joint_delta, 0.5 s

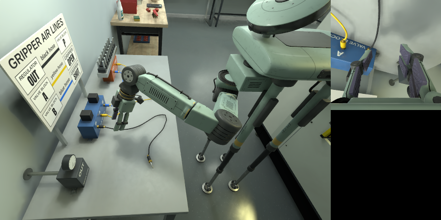R joints -71 107 74 102 -91 -88 -61, 765 171 972, 37 14 -92, -45 89 -4, 58. Torso joints 583. Base. Camera 603 646 1536, -7 -70 -71, -100 4 6

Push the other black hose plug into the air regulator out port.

R373480462631536519160500 B500500500
